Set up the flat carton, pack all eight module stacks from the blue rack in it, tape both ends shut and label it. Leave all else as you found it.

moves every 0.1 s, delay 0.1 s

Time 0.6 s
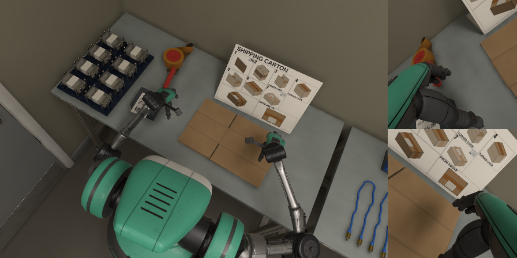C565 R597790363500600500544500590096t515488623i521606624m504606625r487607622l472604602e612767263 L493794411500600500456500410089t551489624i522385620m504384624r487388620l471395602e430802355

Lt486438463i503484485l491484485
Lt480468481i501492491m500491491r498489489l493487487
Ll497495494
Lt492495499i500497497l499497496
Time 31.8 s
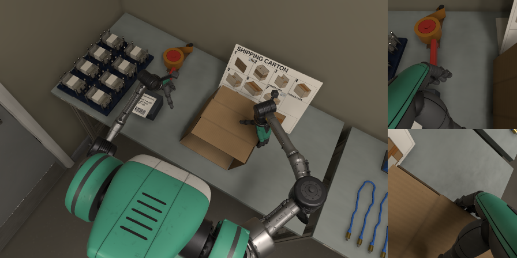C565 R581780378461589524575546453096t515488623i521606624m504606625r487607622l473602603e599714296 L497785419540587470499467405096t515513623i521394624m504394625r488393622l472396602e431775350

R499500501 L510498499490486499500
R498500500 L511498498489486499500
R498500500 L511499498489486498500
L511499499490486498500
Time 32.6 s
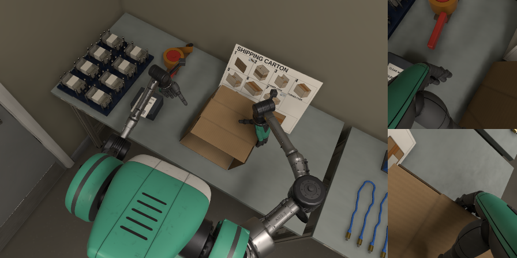C565 R580780379461589524575546453096t515488623i521606624m504606625r487607622l473602603e598714297 L506783417556575465530442424096t515513623i521394624m504394625r488393622l472396602e445773353

R491499505 L524501496486490500500e512486511
R489500506 L525503495486490500500e514487511
R488499507i500498500 L526504494486489500500e513487509
R487499507i500497501 L528505493486489500500e512486509
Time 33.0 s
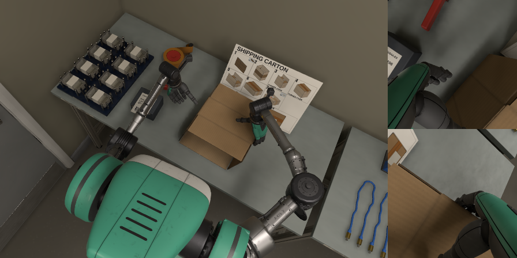C565 R577780381461589524575546453096t515488623i521606624m504606625r487607622l473602603e597714300 L516784415563566460541427445096t515513623i521394624m504394625r488393622l472396602e451768357

R487499507i500498501 L528504493487490500500e511485509
R489500507 L522504494490492500500e508487508
R492499505 L515503496493495500500
L507502498496497500500e502496503
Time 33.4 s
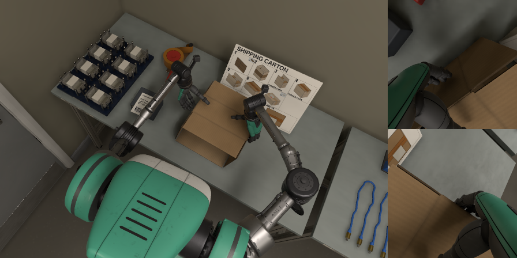C565 R572780384461589524575546453096t515488623i521604625m504606625r487607622l473602603e594714303 L528786412569559458548419466096t515513623i521394624m504394625r488393622l472396602e455762360

R497500501i500495501 L504501498
R498501501501500501500
Ri500493502 Lm500503501
R499500501i500492502m500498501 Li500502500
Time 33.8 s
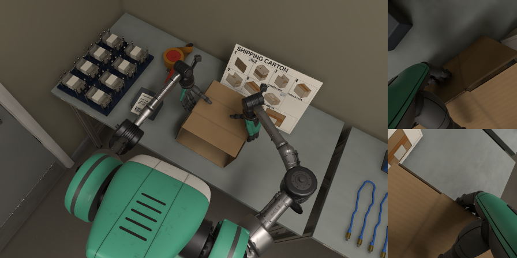C565 R571780384461589524575546453096t515488623i521606624m504608625r487607621l473602603e593714304 L529786412569559458550419470096t515513623i521393624m504392624r488393622l472396602e456761362

R498500501i500490503 Li500502500
R497500502i500489503m500497501 Li500502501m500504502
R495500503i500488503 Li500504502
R492500505i500486504
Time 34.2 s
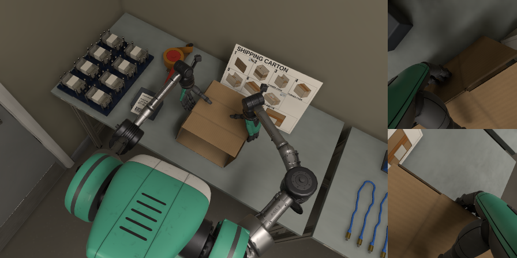C565 R571780384461589524575546453096t515488623i521605624m504607625r487607622l473602603e593714304 L529786412569559458550419470096t515513623i521393623m504392624r488393622l472396602e456761362

R491500506i500486504 L504502498i500504501m500505501
R491500506i500487503 L505503497m499506501
R492501506i500487503 L506505496499501497500e496502500
R494501504 L505507496i500503501m500506501
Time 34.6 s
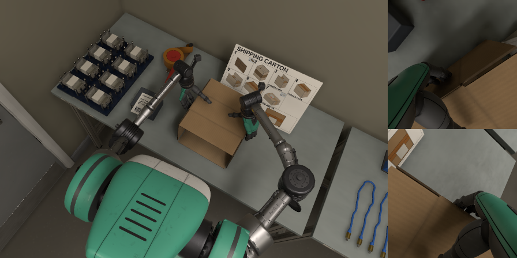C565 R569779385462589524575545453096t515488623i521604625m504607625r487607622l473602603e591714306 L528786413569559459551420470096t515513623i521393624m504392625r488393622l472396602e456760362

R496500502m500501500 L501506498m500504501
L500506498m500503501
L501506499m500502501e497501500
L501505499i500499500
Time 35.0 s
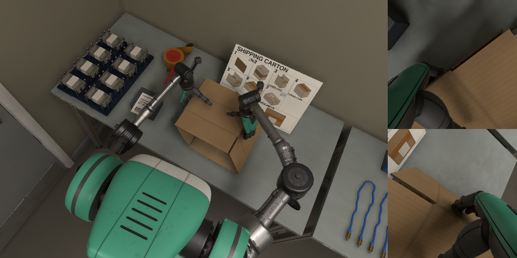C565 R568780387461589524575546453096t515488623i521600626m504606626r487607622l473602603e591714306 L529789412570558458550418470096t515513623i521396625m504396626r488393622l472396602e454761361

R498500501 L501503499m500501500
Ri499493501
Lm500501500
hold
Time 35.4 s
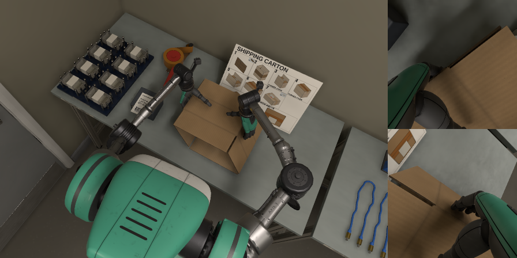C565 R567780387461589524575546453096t515488623i521597626m504606626r487607622l473602603e591714306 L529791412570558458549418470096t515513623i521394624m504394626r488393622l472396602e453761362

Ri500494502 Li500501500m500501500
R500500500i500493502
R503500498i500495501 L501499498
R506500495i500497500 L502498498
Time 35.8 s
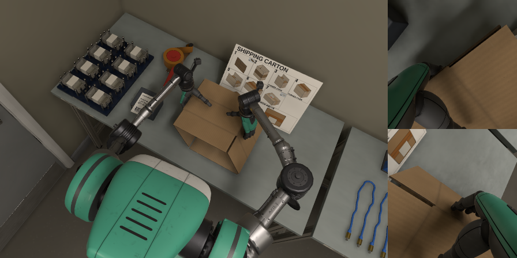C565 R568780387461589525575546453096t515488623i521596627m504606626r487607622l473602603e591714306 L529791412570558458549418470096t515513623i521394624m504394625r488393622l472396602e453762362

R510500493i500500499 L503497498m501502501
R512500492i500502499 L504496498i500502501e499496503
R514500492i500505499 L504497498i500500501m501500500
R513500492i500508499 L504497498m500499499e498496503
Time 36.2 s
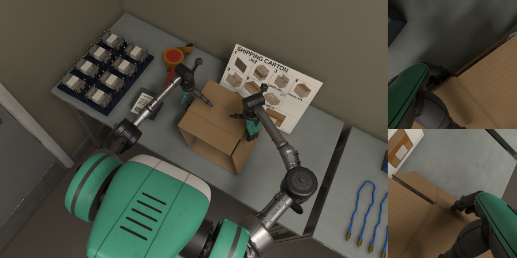C565 R572780384460588525575547453096t515488623i521596626m504606626r487607622l473602603e593714304 L531789411570557457549418470096t515513623i521395624m505395626r488393622l472396602e453761362

R513500492i500507499 L506497496i500499500
R513500491i500505499 L508496495m499499500
R513500491 L510497493
R512500491 L511497493e503496502
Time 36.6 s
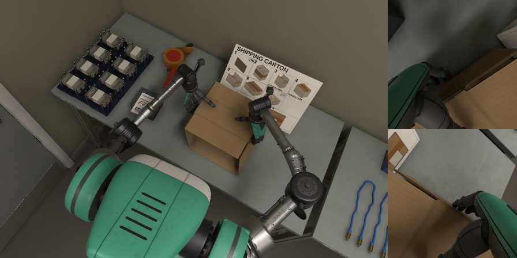C565 R577780381461588525575547453096t515488623i521605625m504606626r487607622l473602603e597714300 L533788410570557457549418470096t515513623i521394624m504394625r488393622l472396602e454760363

R511500493i500501500 L512497493
R509500494 L511497494e502495503
R508501495 L511498494
R507501496 L510500495e502496503
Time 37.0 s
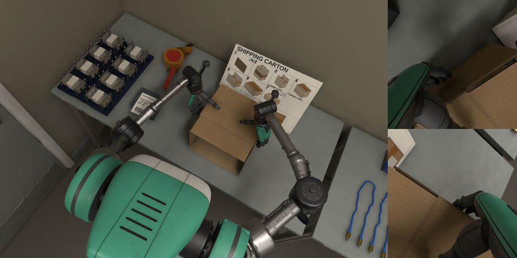C565 R582780378460588525575547453096t515488623i521605625m504606626r487607622l473602603e599714296 L538787407570557457549418470096t515513623i521394624m504394626r488393622l472396602e455759363

R505500497 L508502495
L504503497e499497502
L502505498
L500506500
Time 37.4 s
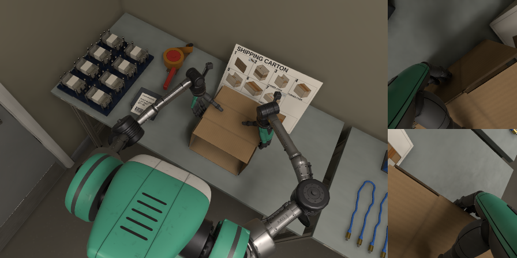C565 R583780377460588525575547453096t515488623i521605625m504606626r487607622l473602603e600714294 L541788405570557457549418470096t515513623i521394624m504394625r488393622l472396602e456757364

R500500500i500502500 L500506499
L501503499
hold
Rm500499499 Lt500498501m501500500
